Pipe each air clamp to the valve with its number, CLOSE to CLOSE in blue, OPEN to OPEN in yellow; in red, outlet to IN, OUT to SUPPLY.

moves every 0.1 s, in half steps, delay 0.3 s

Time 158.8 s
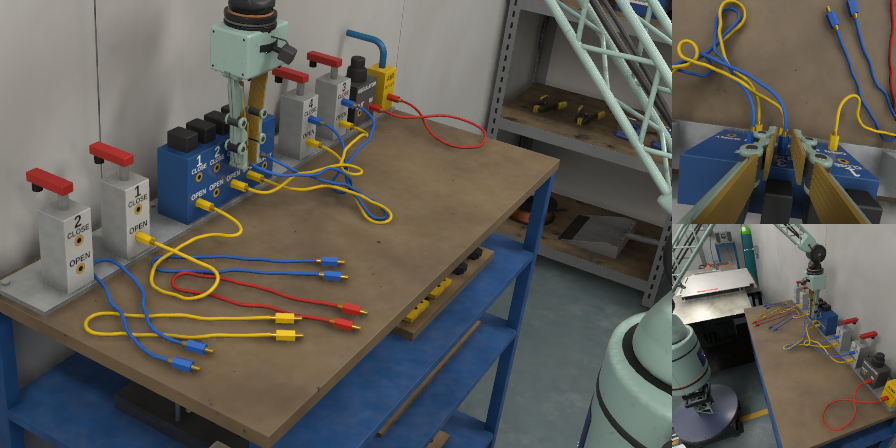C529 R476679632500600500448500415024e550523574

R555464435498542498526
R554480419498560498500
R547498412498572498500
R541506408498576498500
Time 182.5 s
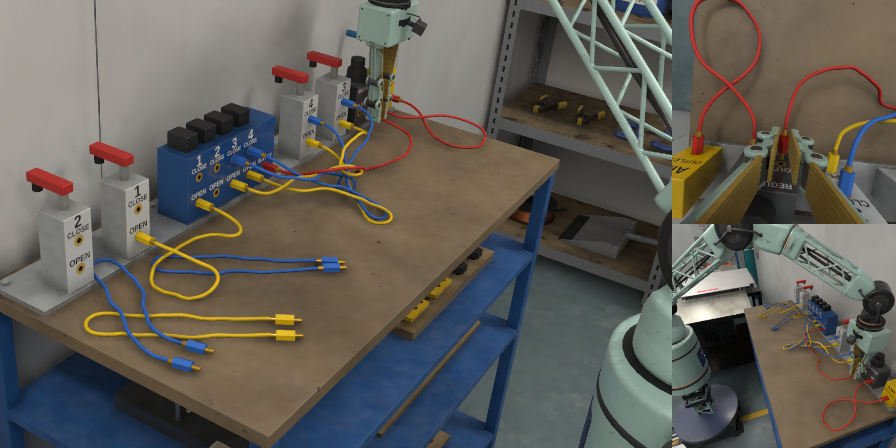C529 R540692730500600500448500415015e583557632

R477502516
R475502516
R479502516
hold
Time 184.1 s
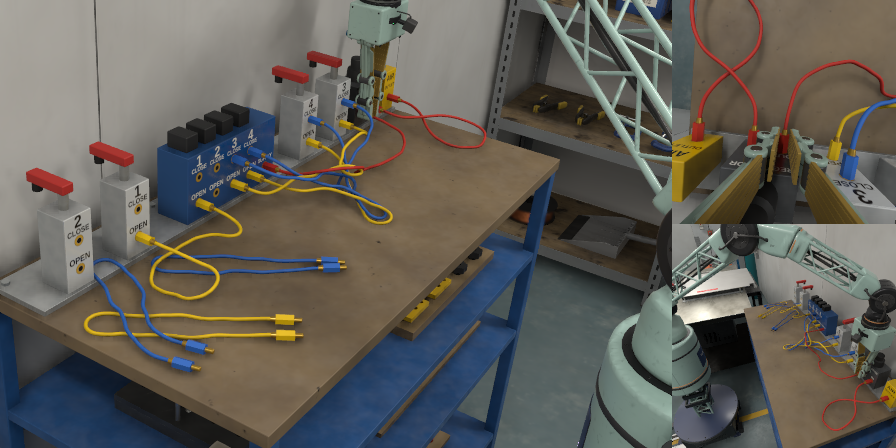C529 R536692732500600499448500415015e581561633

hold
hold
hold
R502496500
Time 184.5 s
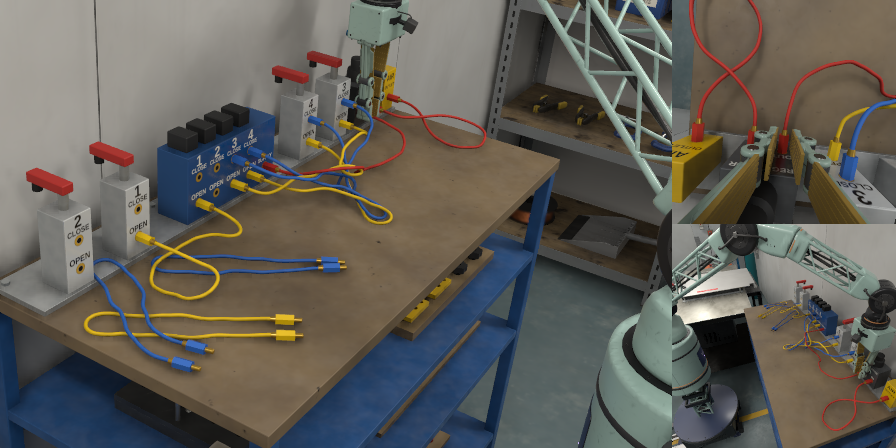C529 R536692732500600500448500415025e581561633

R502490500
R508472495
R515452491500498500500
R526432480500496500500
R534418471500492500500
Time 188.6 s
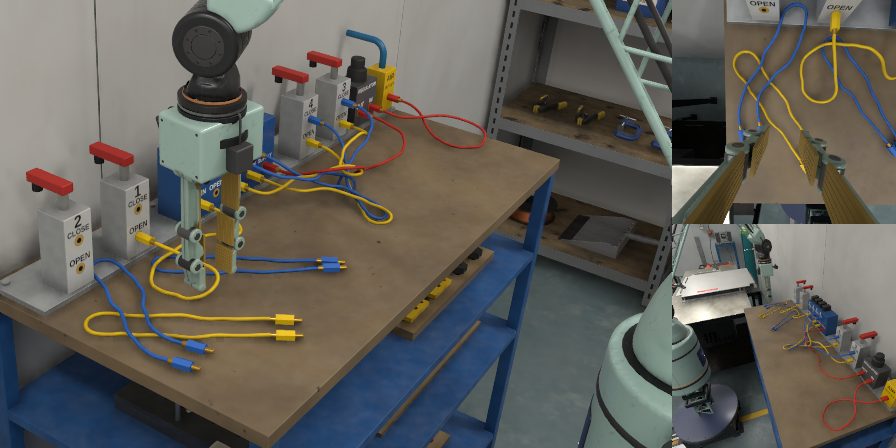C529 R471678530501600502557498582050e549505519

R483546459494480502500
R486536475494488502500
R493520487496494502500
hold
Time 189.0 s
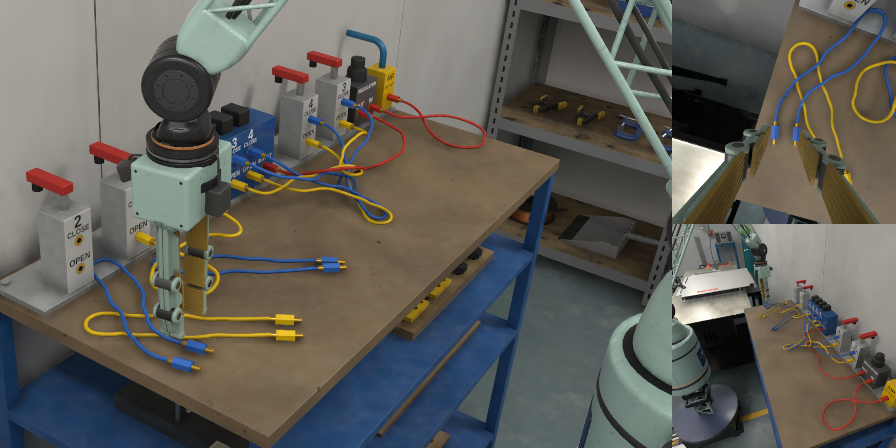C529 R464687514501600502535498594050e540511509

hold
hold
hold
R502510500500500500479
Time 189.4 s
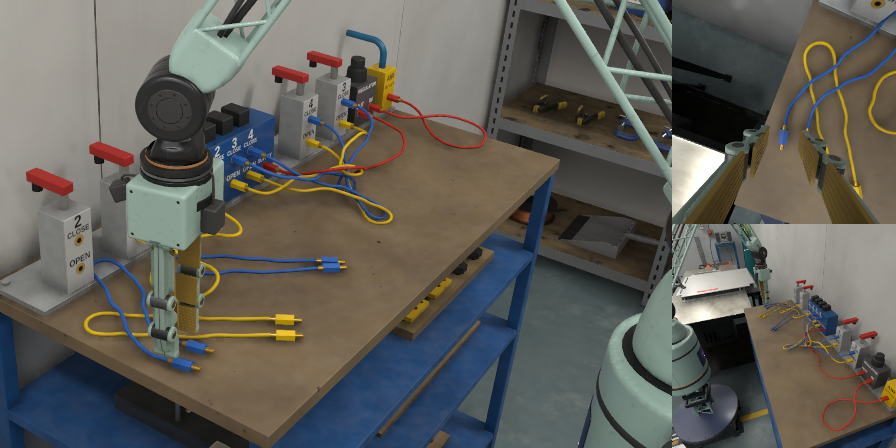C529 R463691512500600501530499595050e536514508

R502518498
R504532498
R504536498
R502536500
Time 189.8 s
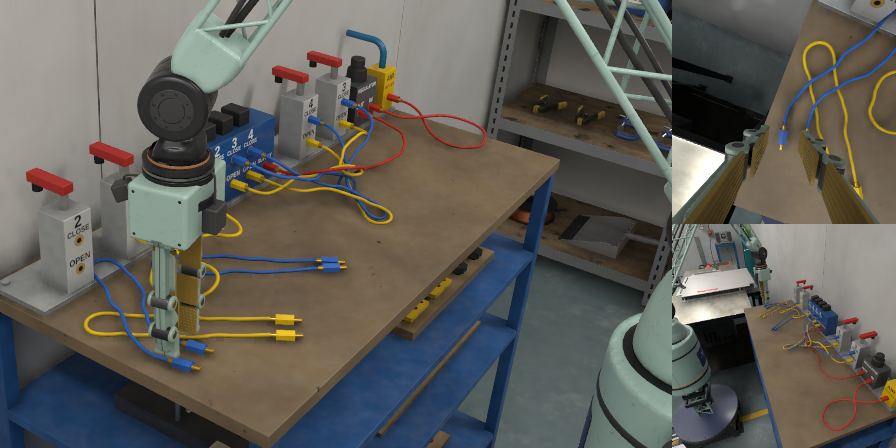C529 R463692512500600500531500595048e536514508

R502530500
R502520500
R500512500
hold
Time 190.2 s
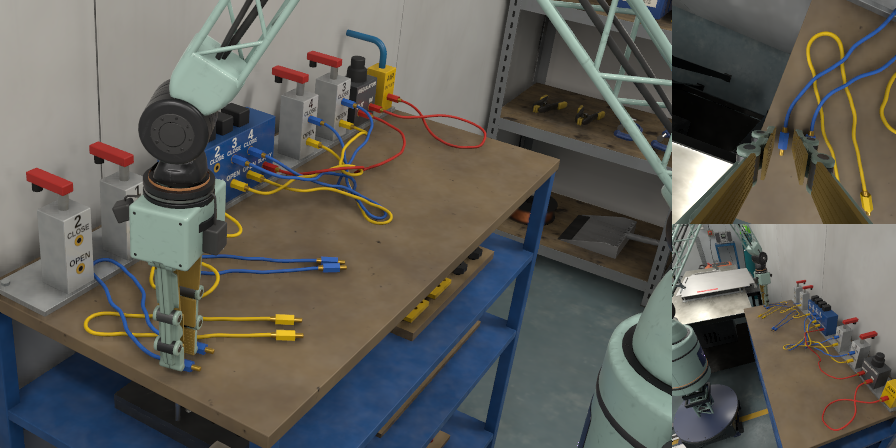C529 R464699512500600500531500595029e532517508

R500502500
R500500500500502500471
hold
R500500500500500500500
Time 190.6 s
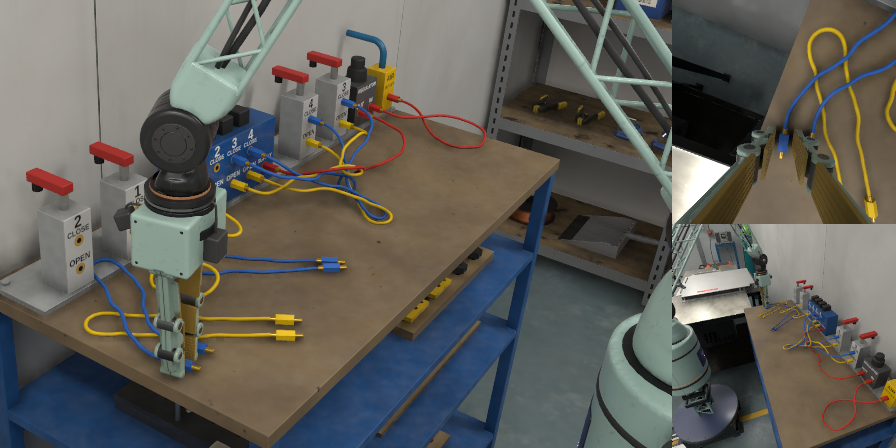C529 R464701512500600500531500595029e530519508

hold
hold
hold
hold
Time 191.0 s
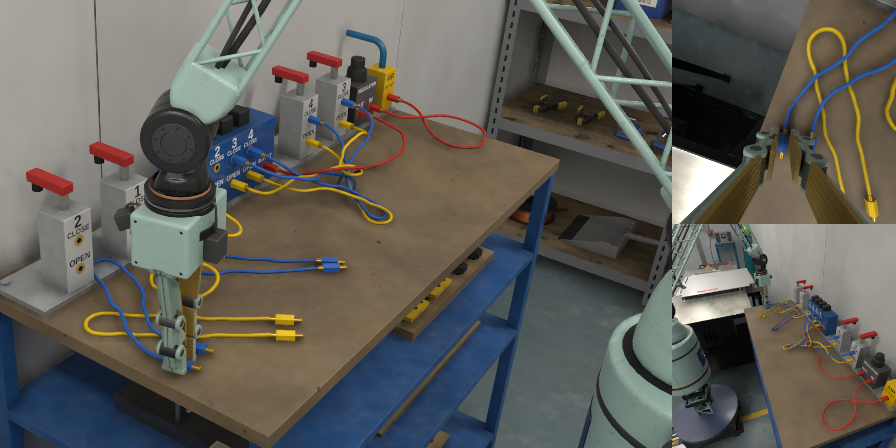C529 R464701512500600500531500595016e530519508

hold
R500494500500502500500
R500486502500506500500
R499468508500520500500
R495452516500538500500
R494436529500560500500
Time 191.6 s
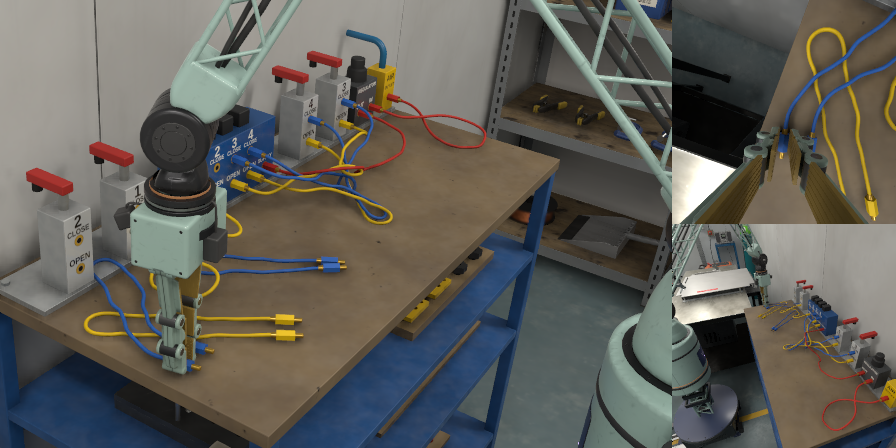C529 R464701512500600500532500595015e530519508

R493430539500578498500
R494428545500588498500
R492430547500590498500
R492434549500590500500
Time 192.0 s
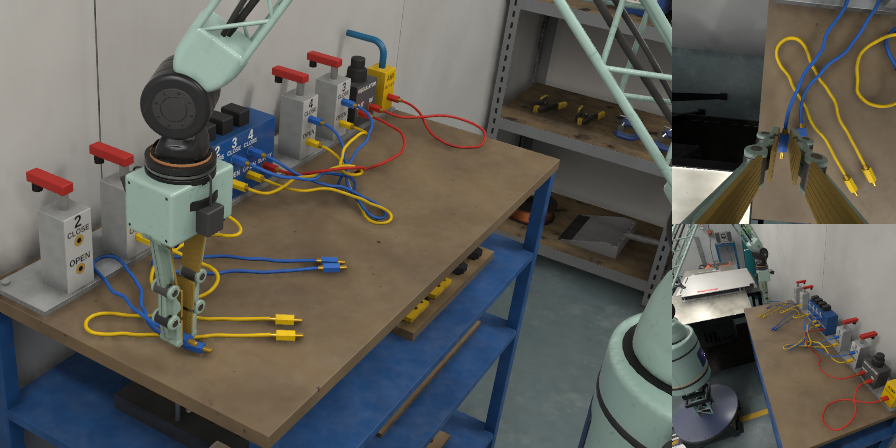C529 R463690516499600500562500579015e536514510

R492438551502590500500
R490446553502590498500
R490462555502590498500
R489476559500590498500
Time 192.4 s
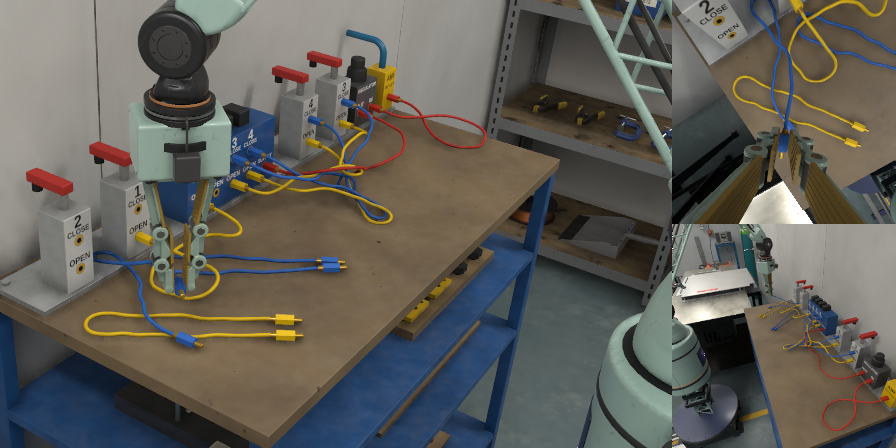C529 R461675526499600499597501524015e544508515

R489490565502592500500
R488500569502592500500
R488506571502594500500
R488504569502594500500
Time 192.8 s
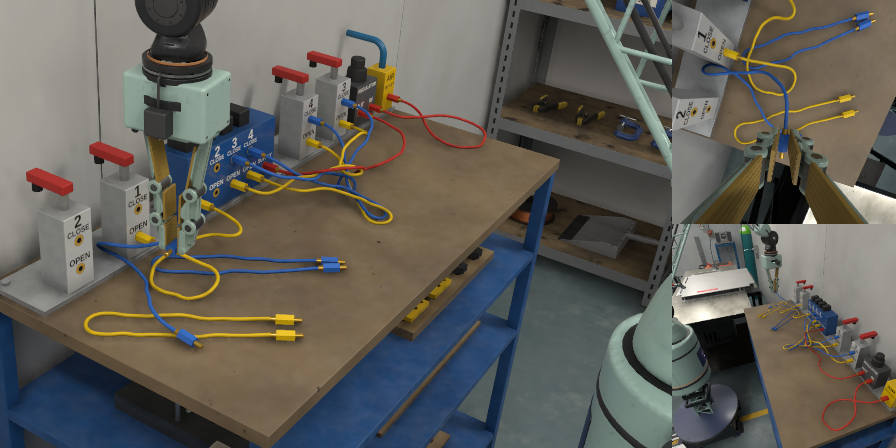C529 R459667538500600499591500459015e547506520

R488504569502594500500
R488506571502594500500
R488510571502594500500
R486510569504594500500
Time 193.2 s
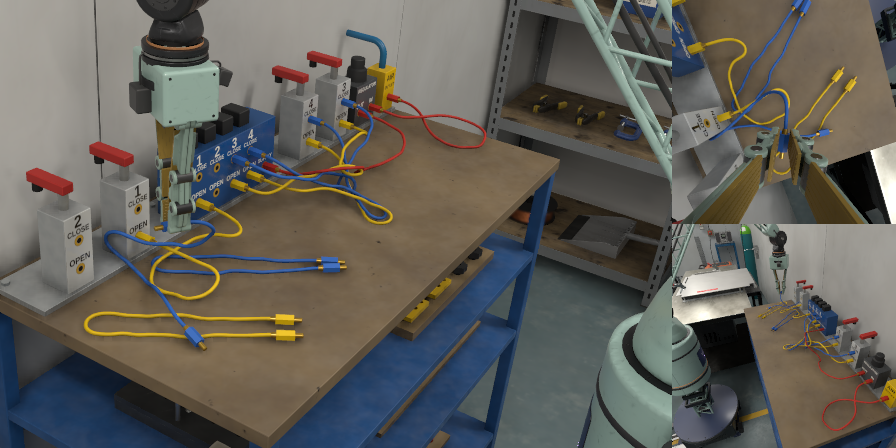C529 R456668552500600499544499410015e545509528

R479520564504584500500
R474534556502568500500
R471540540502546502500
R474540526502526502500
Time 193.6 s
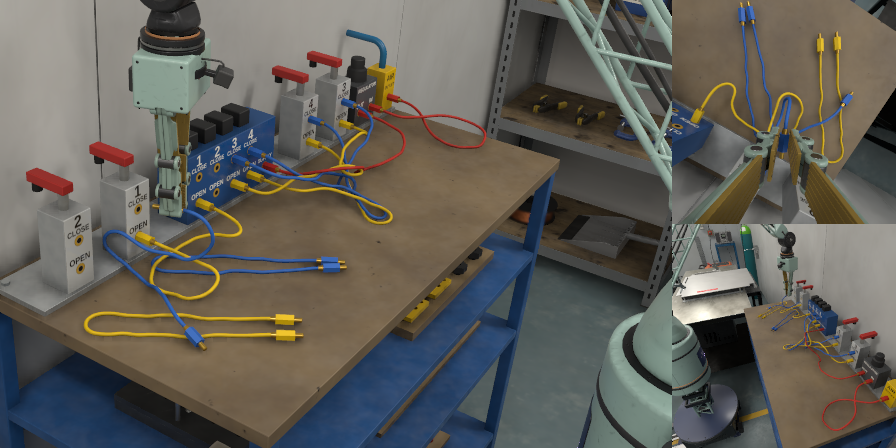C529 R453670567501600499476499403015e542513536

R481530514504512502500
R489520507
R496508500
R500502500500500502500
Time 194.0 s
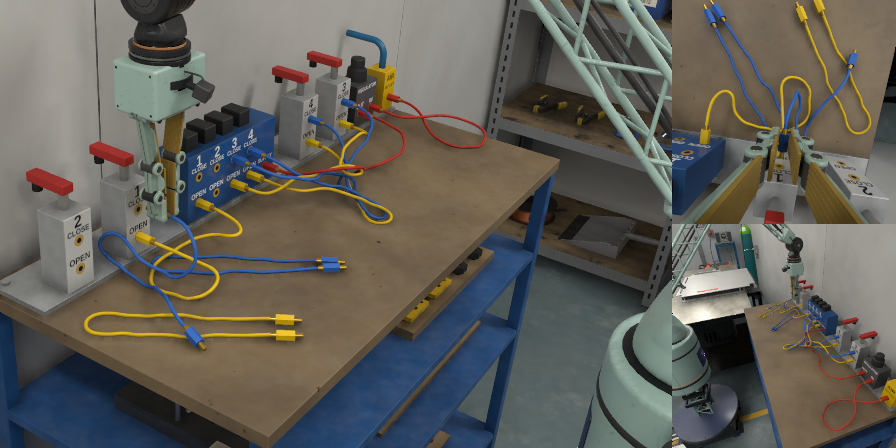C529 R448678575501600499449500414015e535521543

hold
R500500500
hold
hold
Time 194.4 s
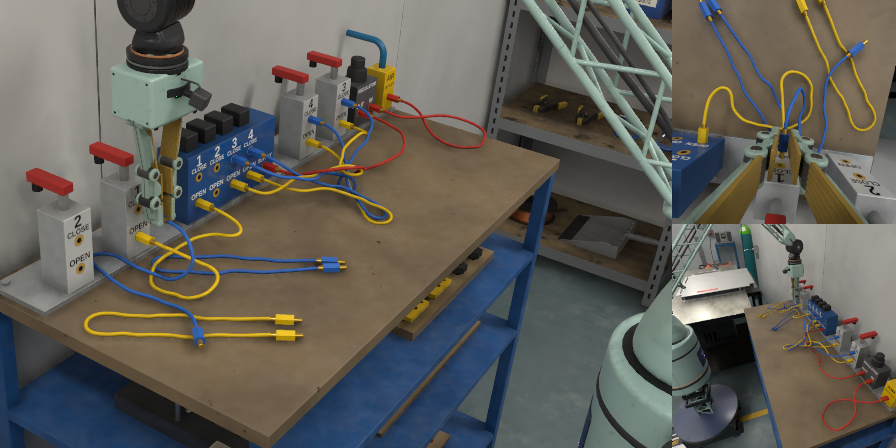C529 R447679575500600500448500415015e533522543

R494500502
R489500507
R485500509
R485500509
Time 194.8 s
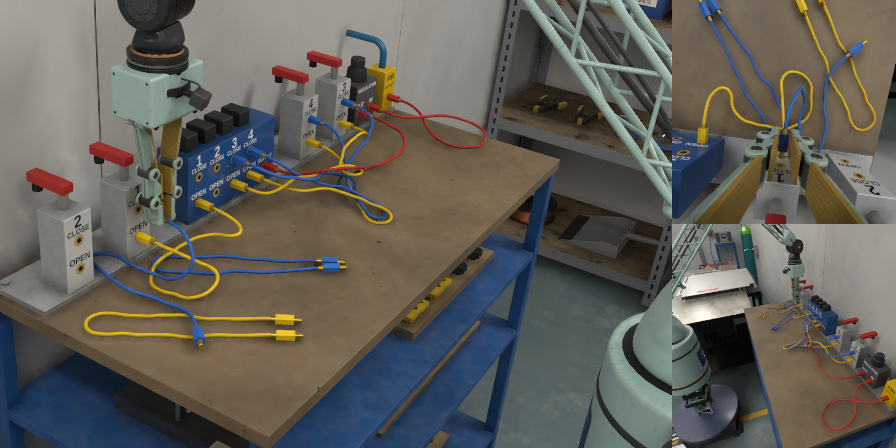C529 R446680575500600500448500415015e533522543

R485500511
R481500512502500502500
R475502516
R475500514
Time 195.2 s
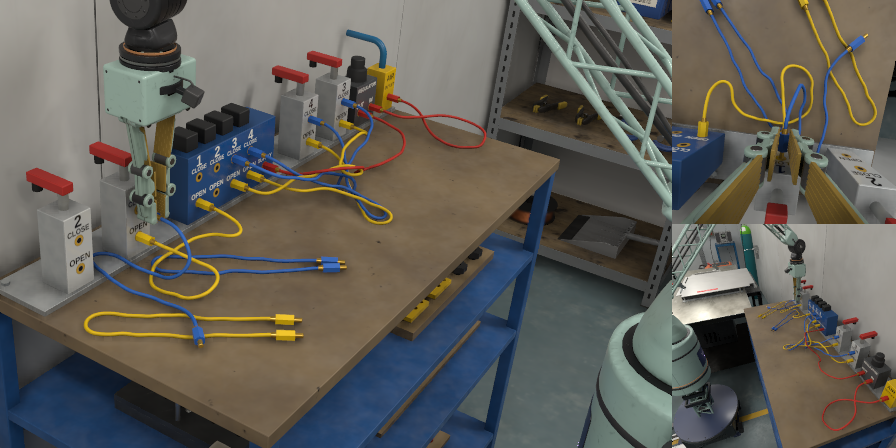C529 R444680577501600499448500415015e532524544

R477502514
hold
hold
R494500502
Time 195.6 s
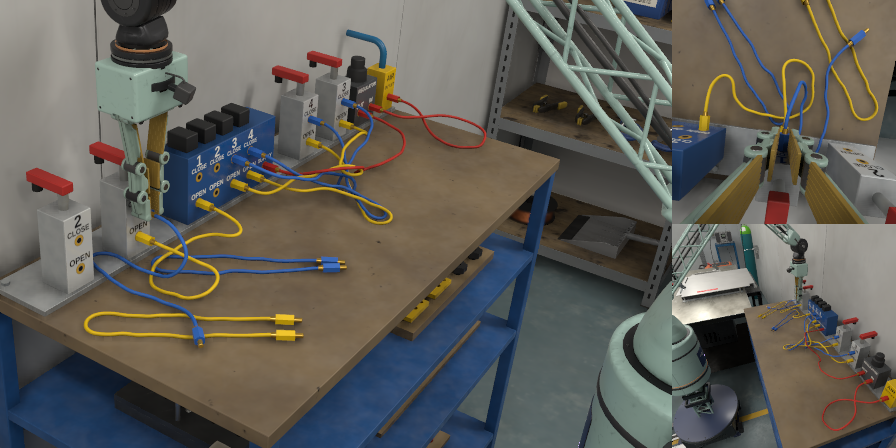C529 R441679579503600499448500415016e530527545

R502500498
R504500498
hold
hold
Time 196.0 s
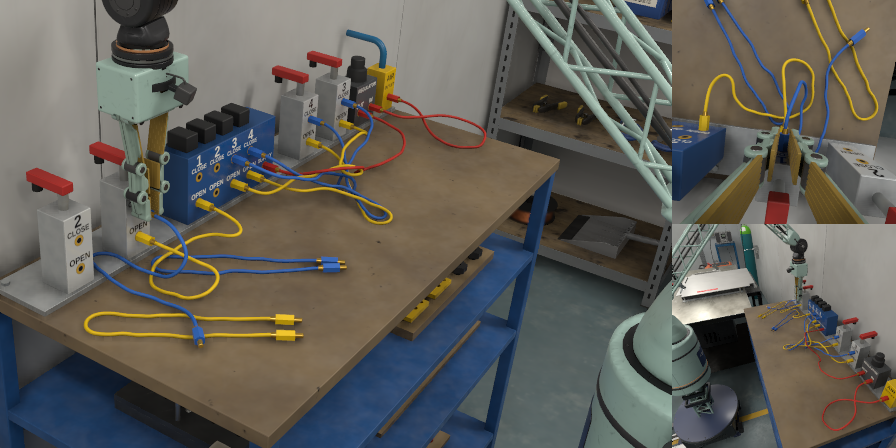C529 R441679579501600500448500415015e530527545

R502500500500500498510
R502500498500500500509
hold
hold
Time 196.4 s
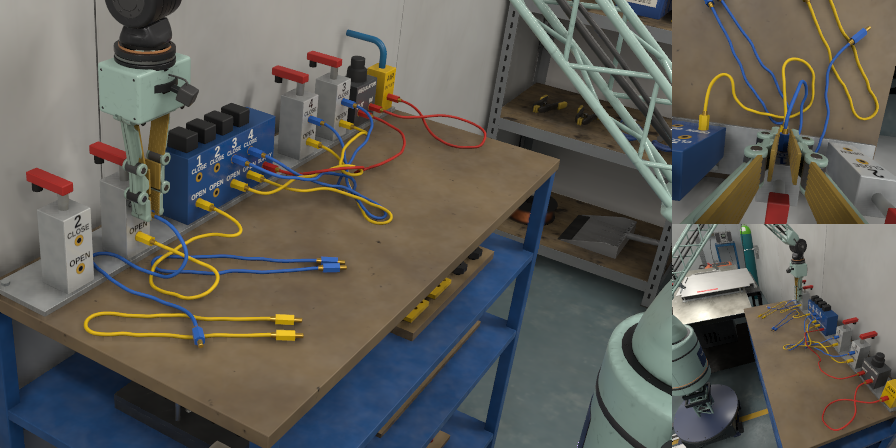C529 R441679579500600500448500415015e531526545

hold
hold
R502496500
R502488500
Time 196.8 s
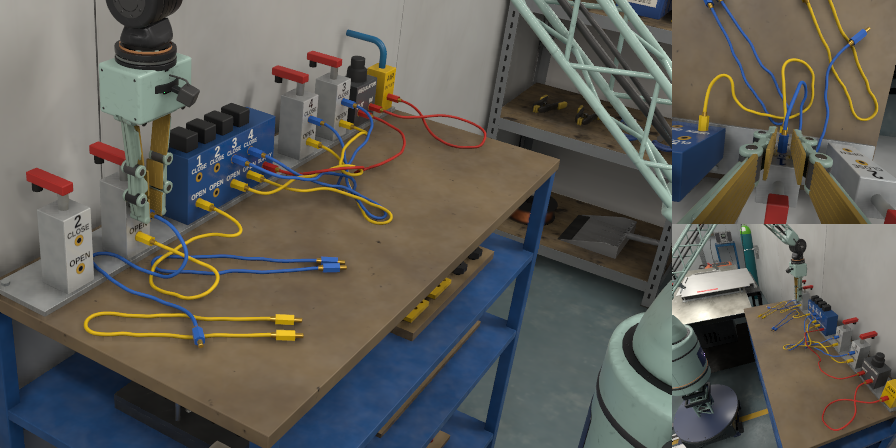C529 R442680578500600500448500415025e531525544

R511474493500498500500
R525460484500494500500
R538452471500482500500
R547456458500466500500
R548472444500446498525
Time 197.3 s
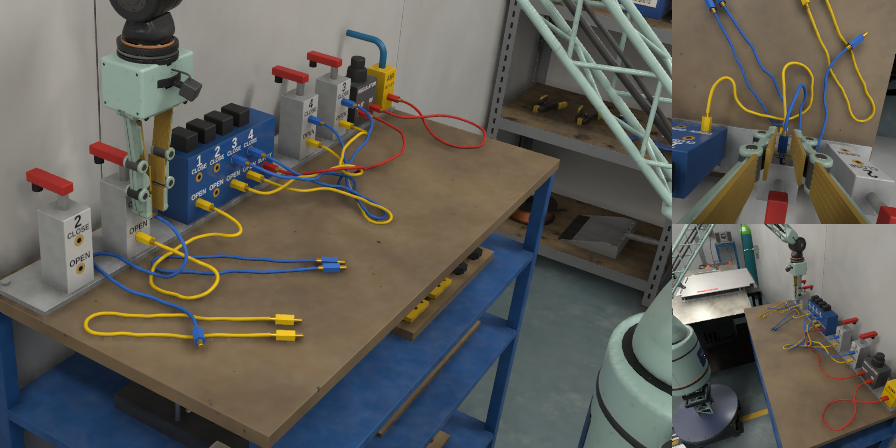C529 R443676577500600500449500414025e532524544

R543490436500426498500
R533508433500412496500
R527518436498408496500
R521520440498408496500
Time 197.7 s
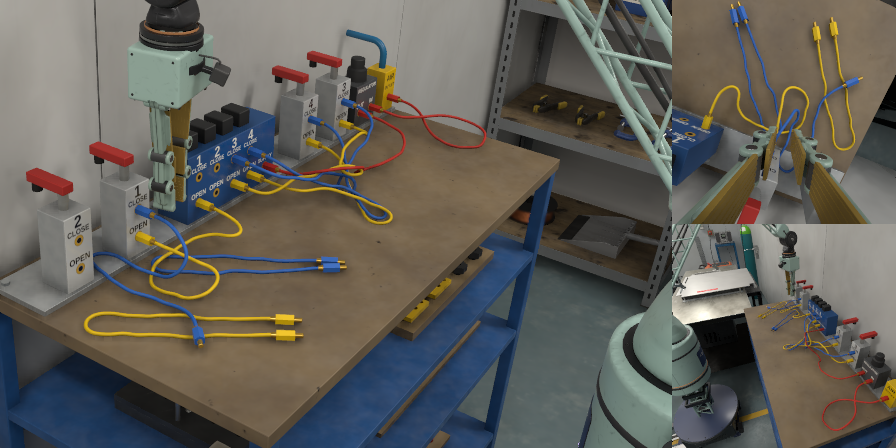C529 R453668568499600501477500403028e542514538

R521520440498410498500
R519520440498410498500
R521522440500410498500
R519524440500410498500
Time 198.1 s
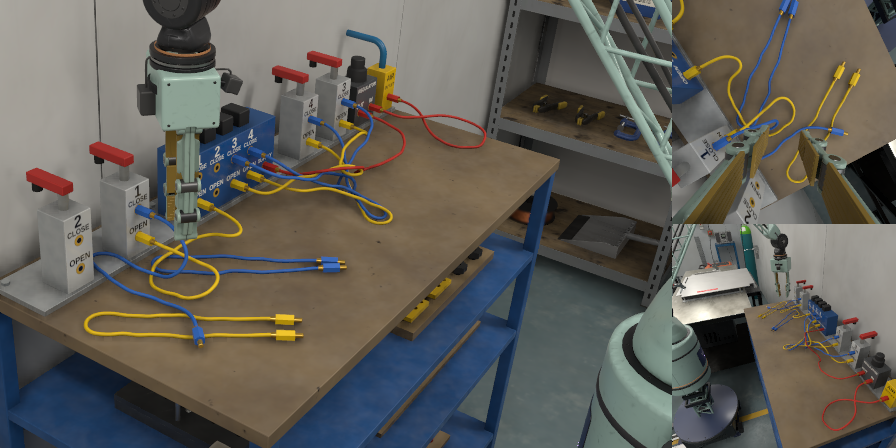C529 R458672555500600501543501410050e544510531

R521530440498410498500
R521540440498408498500
R520548444498414498500
R516552451498424500500
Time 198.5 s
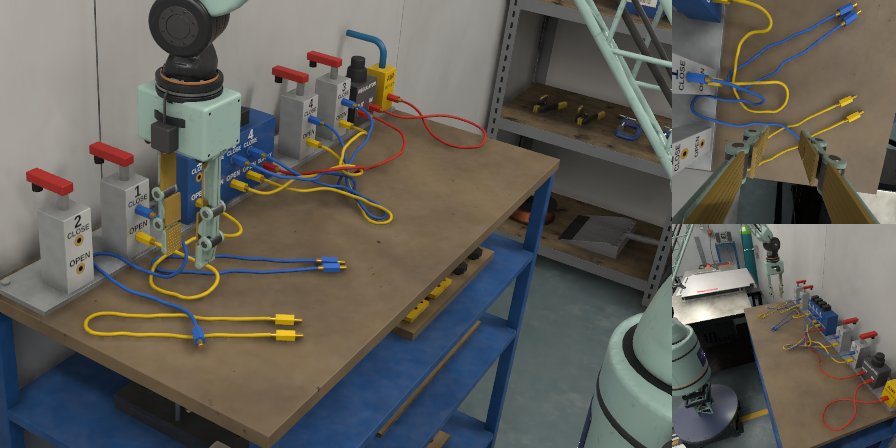C529 R463677542500600501589501455050e545509524

R513548463498440500500
R510536475498460500500
R505518486498478500500
R502506494
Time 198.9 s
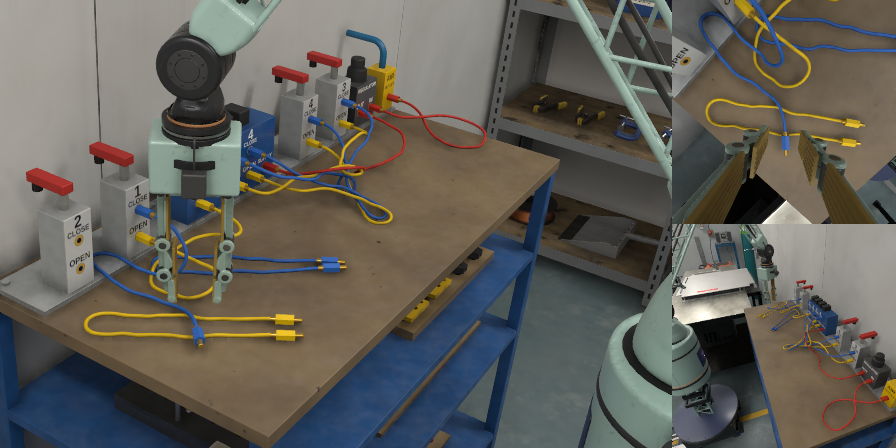C529 R467687531500600501599500514050e541511519

hold
hold
hold
R500506500498500500471
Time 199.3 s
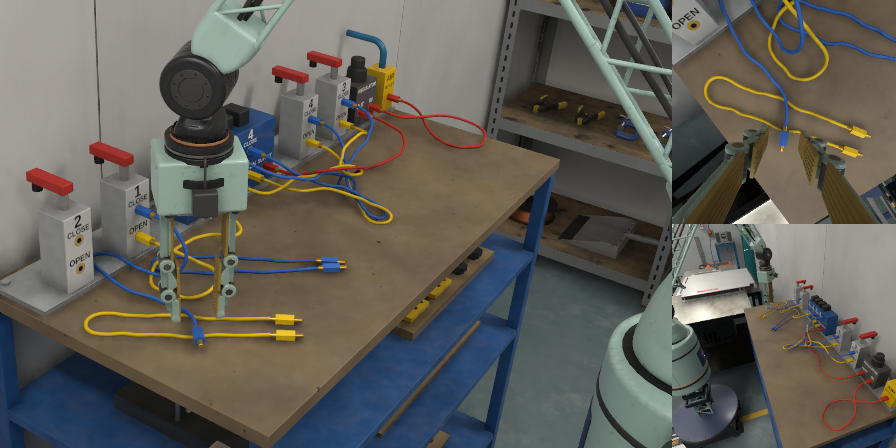C529 R468690528500600501596500528050e539512518

R502514500
R502522500496502498500
R502526500496502498500
R500526500
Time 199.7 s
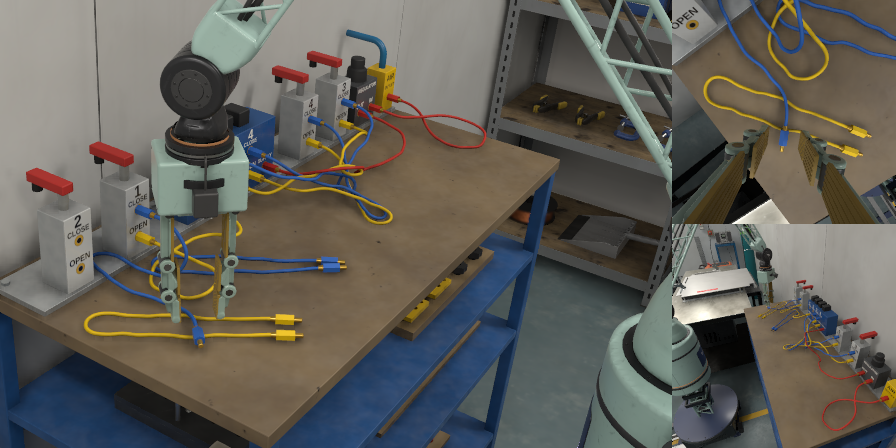C529 R468691528500600500596500528050e539512518

R500522500498500500500
R500518500
R500518500
R500514498
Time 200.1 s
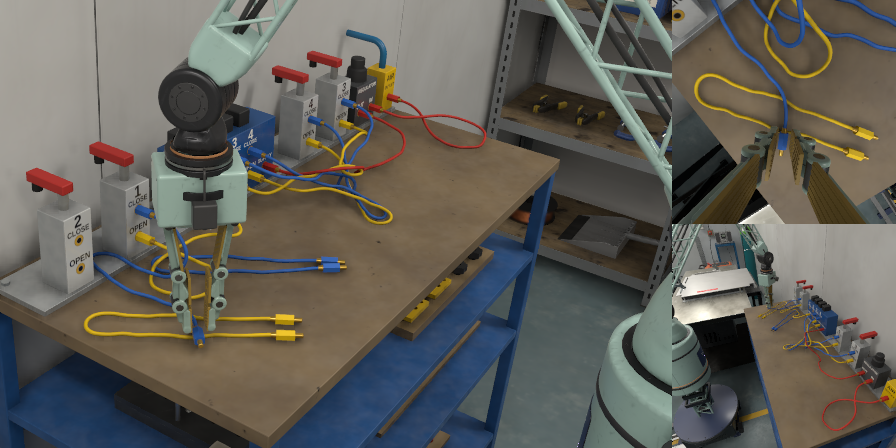C529 R468696528501600498596500527021e535515519

R500508500
R500504500
hold
R500500500
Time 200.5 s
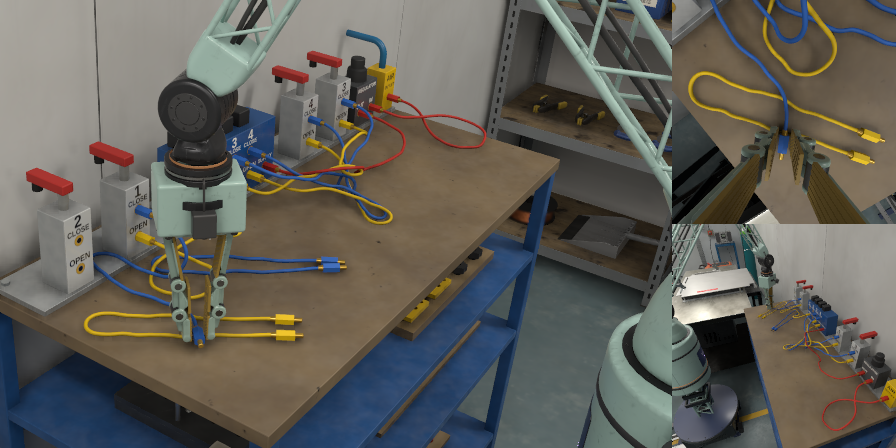C529 R468700528501600498596500527021e533518520

hold
hold
hold
R500500502500500500479
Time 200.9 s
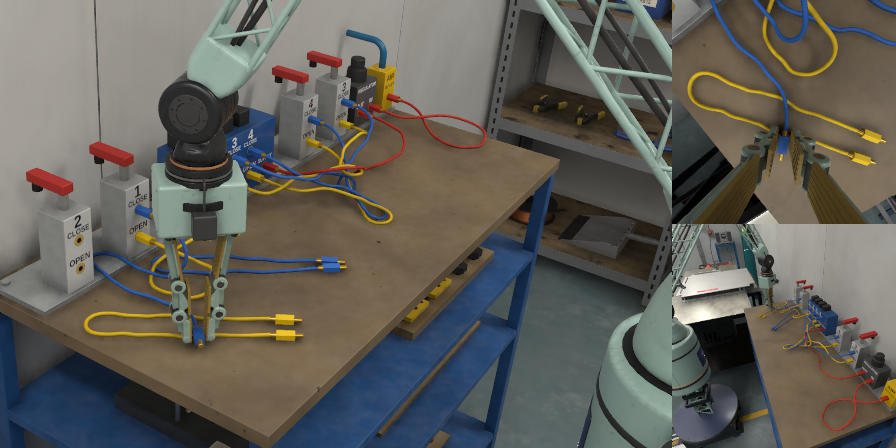C529 R468700528501600498596500527021e533518520

hold
hold
hold
hold
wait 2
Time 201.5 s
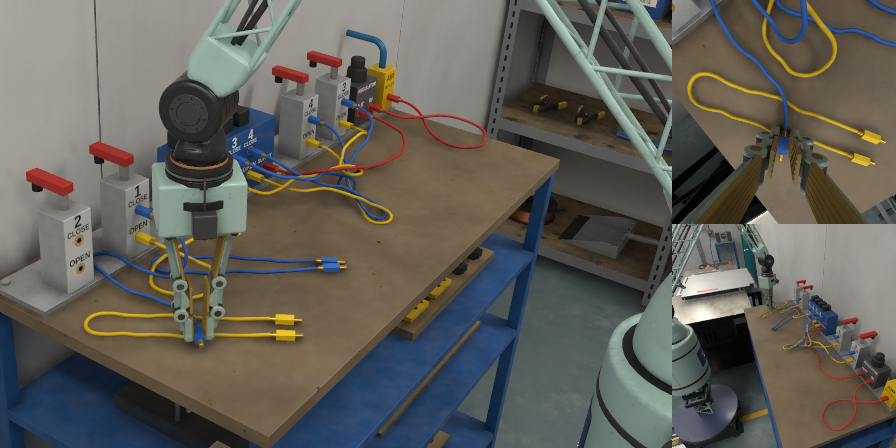C529 R468700529501600498596500527016e533518520

R498494500500502500500
R498482502500504500500
R501460510500514500500
R504440520500528500500
R505416534500548500500
R504400548500564498500
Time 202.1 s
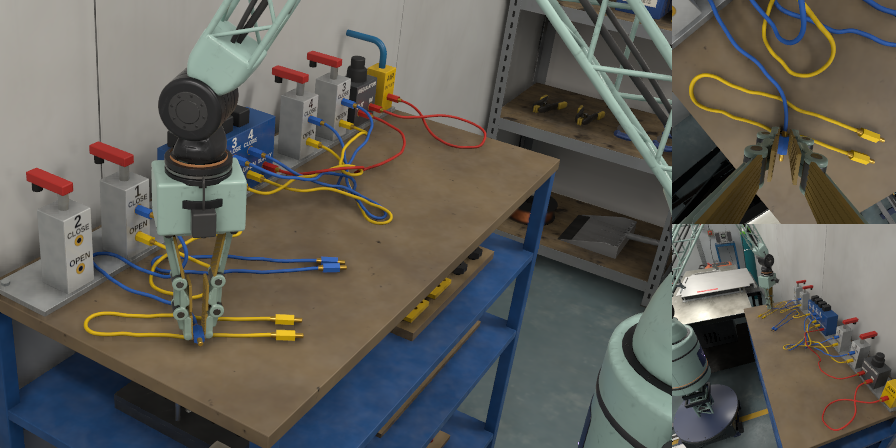C529 R468699529501600498597500526015e534517520

R505388558500574498500
R505388566502580498500
R506402576502584496500
R507424590502588496500
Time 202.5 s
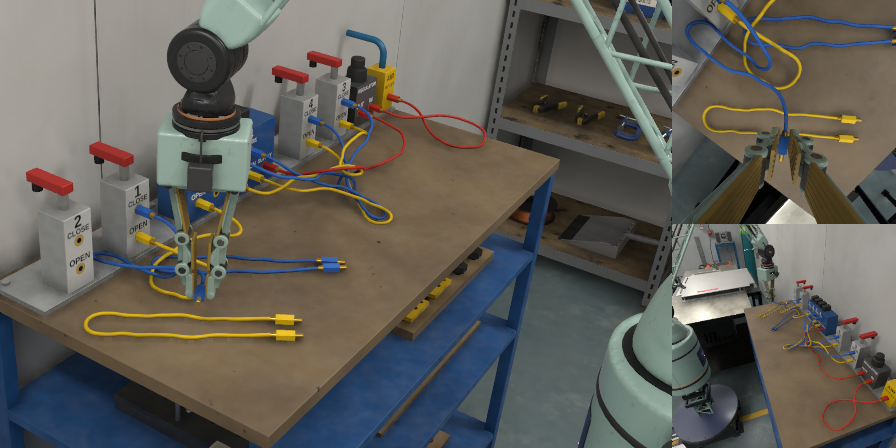C529 R469682535499600498600501493015e545508522

R507458606502594496500
R511484617502598496500
R510504630502602496500
R511512636504602498500
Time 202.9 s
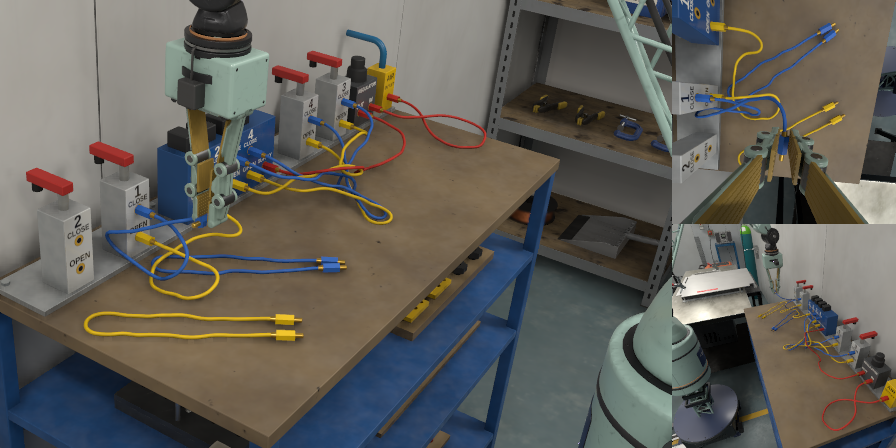C529 R470661551498600498578500437015e558501527

R513514635504600498500
R511518632506598498500
R503530616506584498500
R496544595506566498500
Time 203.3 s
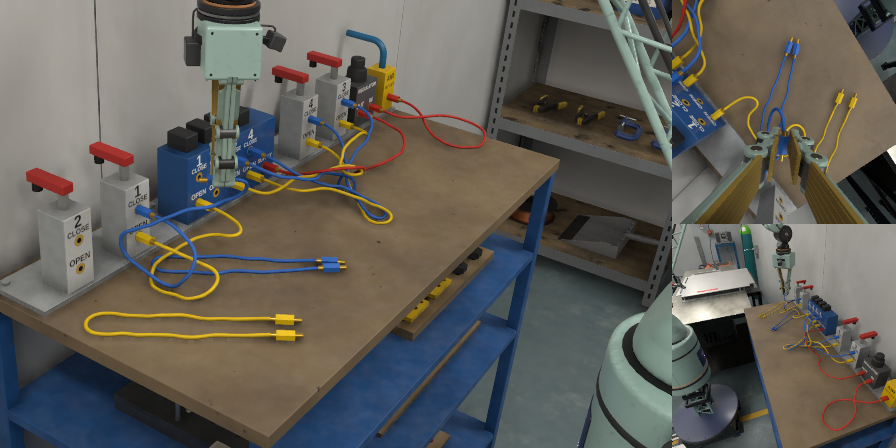C529 R471660577499600497516497401015e558504540

R487560567506542500500
R479568544504520500500
R478564524504508502500
R481552514504502502500
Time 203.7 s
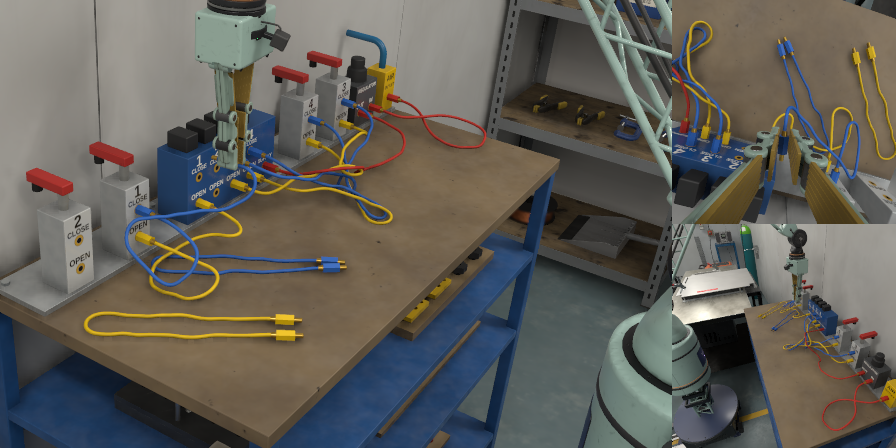C529 R472665601500600498456498410015e554511554

R488534505
R494518502
R498508500
hold
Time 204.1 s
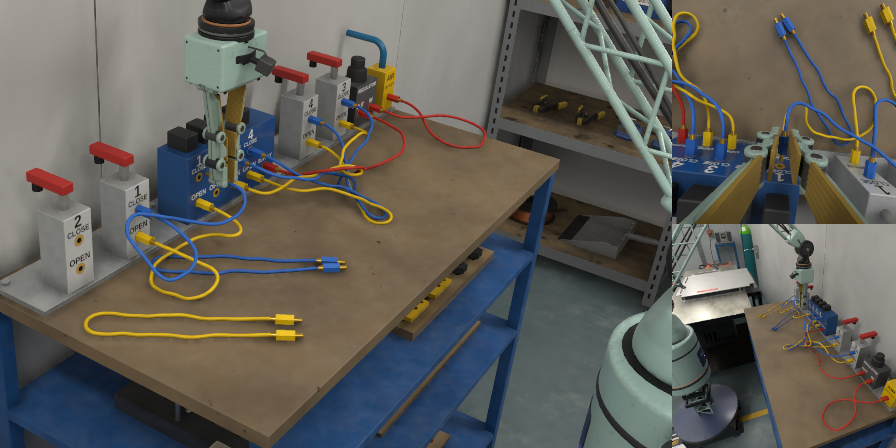C529 R468678608501600499447499415015e546519561

hold
hold
R494500504
R491498509
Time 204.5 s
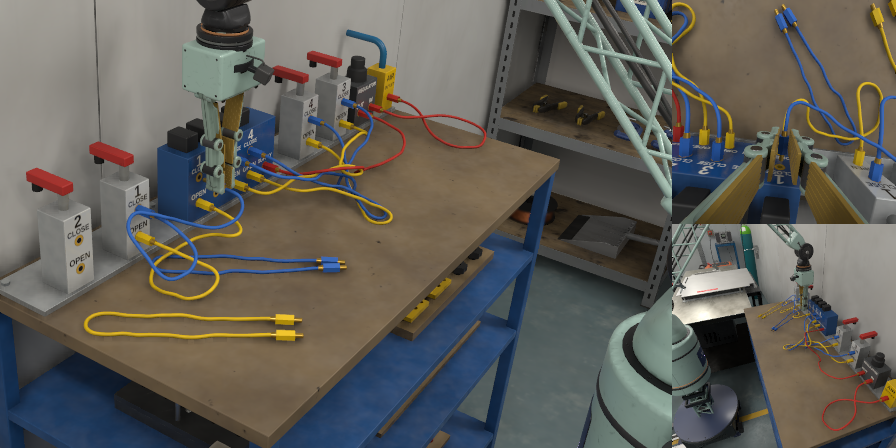C529 R467680608500600500448500415015e545520561

R489500511
R487500509
R485500509
R487500507
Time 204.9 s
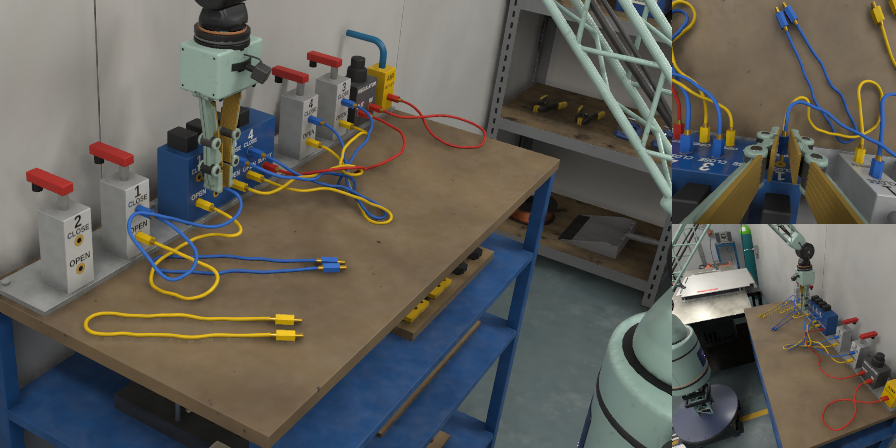C529 R466680609500600500448500415015e544521561

R489502507
hold
hold
hold
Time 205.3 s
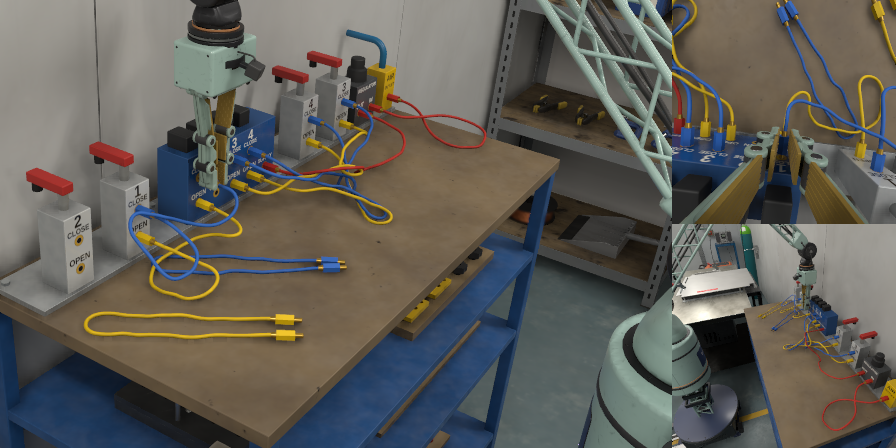C529 R464680610501600499448500415015e543523562

R491502507
R485502509
R481502514
R479502516
